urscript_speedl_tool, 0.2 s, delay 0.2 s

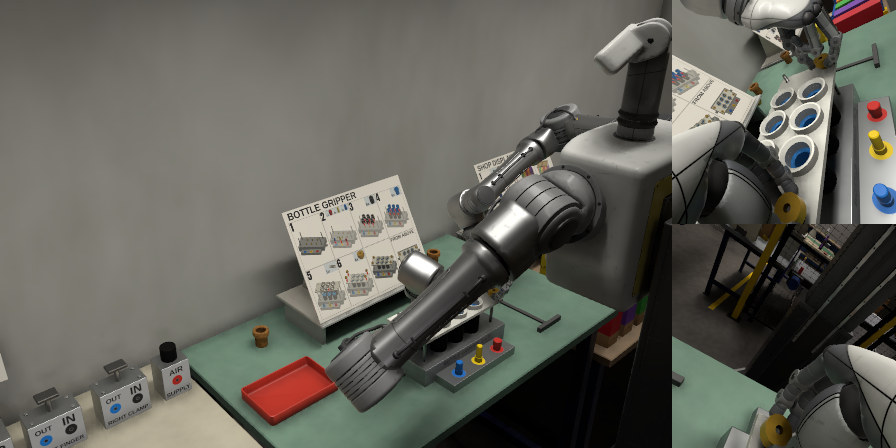R 402 869 1450, 1 100 1, 54 0 -84, 21, tips 15 31 134, 26 70 136, 6 67 135, -11 44 65. L 206 867 1283, -1 100 0, -21 0 -98, 22, tips 15 -31 134, 26 -69 136, 7 -69 135, -11 -44 65. Base. Camera 1016, 0 42 91, 100 1 0

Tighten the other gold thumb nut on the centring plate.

speedl(in_tool([0.003, -0.006, 0.003, 0.01, 0.01, 1.99]), a=5) # right
rq_move(241) # right
set_thumb([0.000, -0.002, -0.005]) # right
set_index([0.000, 0.000, 0.000]) # right
set_middle([0.000, 0.000, 0.000]) # right
set_ring([0.000, 0.002, -0.005]) # right
speedl(in_tool([-0.001, 0.001, 0.004, -0.01, 0.00, 2.02]), a=5) # left
rq_move(238) # left
set_thumb([0.000, 0.000, 0.000]) # left
set_index([0.000, 0.000, 0.000]) # left
set_middle([0.000, 0.000, 0.000]) # left
set_ring([0.000, -0.003, -0.005]) # left
set_base([0.000, 0.000, 0.00])
